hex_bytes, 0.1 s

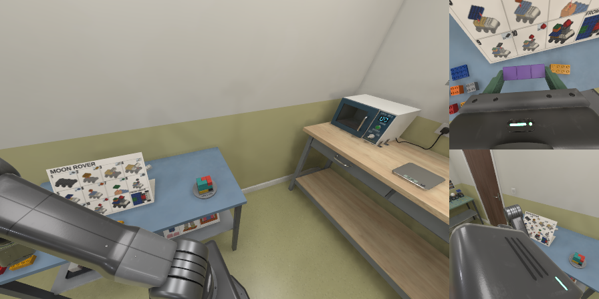R -666 653 337, -10 83 55, 98 0 18, 82. Base. Camera 777, 0 60 80, 100 0 0

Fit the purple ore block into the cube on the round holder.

8B08CC79079C7FF899568800800800
